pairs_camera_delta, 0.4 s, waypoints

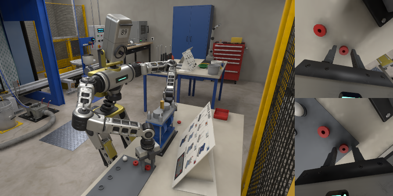R 2 342 921, 1 92 39, 87 -20 45, 45. L 159 156 1379, 1 92 39, -100 5 -7, 45. Base. Camera 696, -1 -92 -39

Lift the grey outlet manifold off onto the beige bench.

R: position x=-7 y=-64 z=-23 rotation rx=-0.1 ry=+4.3 rz=+1.6 | L: position x=-4 y=-130 z=-56 rotation rx=-0.2 ry=+9.1 rz=+3.7 | base forward=+0 left=+0 turn_left=+0.0
